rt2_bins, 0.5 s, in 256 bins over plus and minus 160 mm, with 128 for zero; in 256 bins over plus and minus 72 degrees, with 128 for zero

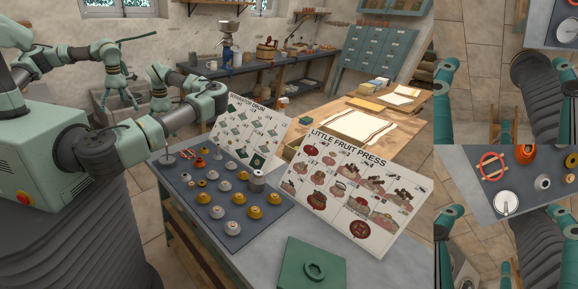R 460 -144 1071, 0 0 -100, -100 -7 0, 135, tips 0 -75 147, 65 38 147, -65 38 147. L 496 91 1125, 0 0 -100, 0 -100 0, 142, tips 0 82 147, 71 -41 147, -71 -41 147. Base. Camera -293 -593 1550, 81 22 -55, 28 -96 4

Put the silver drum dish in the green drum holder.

0 128 128 94 128 128 128 73 128 135 128 117 122 128 139 122 128 128 128 128 128 128 128 0 128 128 128 128 128 128 128 128 128 128 128 128
